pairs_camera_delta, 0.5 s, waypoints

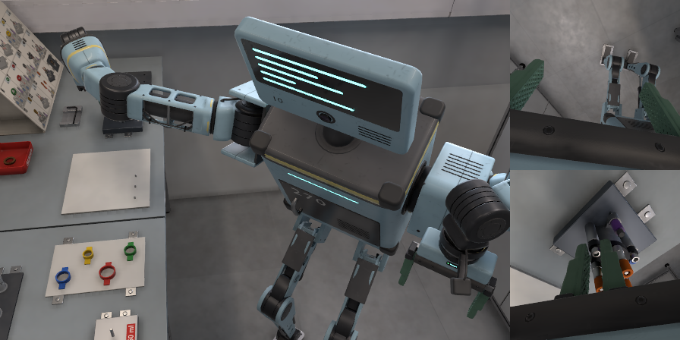R -477 -220 1528, 18 71 68, 36 -69 63, 14. L 318 215 838, -3 75 66, -85 -37 38, 110. Base. Camera 951, 3 -75 -66

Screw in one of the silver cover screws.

R: position x=+0 y=+3 z=-3 rotation rx=-9.6 ry=-39.1 rz=-37.6 grip=-1 | L: position x=+0 y=+0 z=+0 | base forward=+0 left=+0 turn_left=+0.0
